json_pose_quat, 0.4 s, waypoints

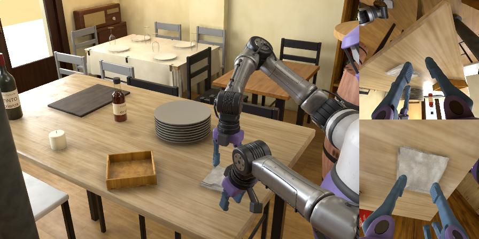R 425 -200 68, 3 3 -100, -74 68 0, 56. L 470 -21 69, 7 -42 -91, 91 40 -11, 30. Camera 738 739 711, -16 -88 -44, -98 19 -3
{"right": {"position": [0.425, -0.200, 0.068], "rotation": [0.020, -0.402, 0.915, 0.010], "gripper": 0.056}, "left": {"position": [0.470, -0.021, 0.069], "rotation": [0.146, 0.524, 0.824, -0.160], "gripper": 0.030}}

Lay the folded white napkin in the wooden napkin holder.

{"right": {"position": [0.426, -0.200, 0.018], "rotation": [0.038, -0.403, 0.914, 0.016]}}
